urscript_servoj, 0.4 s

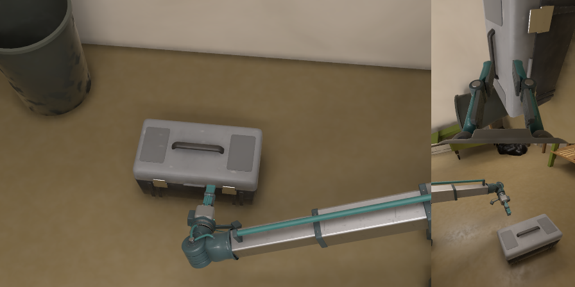R joints -11 72 242 202 -65 -93 21, 895 -46 227, 0 -92 -39, 0 39 -92, 26. Torso joints 99. Camera 706 675 1808, 11 -49 -87, -99 -13 -5
servoj([-0.1912, 1.2632, 0.242, 0.202, -1.1309, -1.6238, 0.3582])
rq_move(186)
set_torso([0.099])

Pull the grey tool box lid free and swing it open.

servoj([-0.2050, 1.1401, 0.295, 0.256, -1.4078, -1.7211, 0.4553])
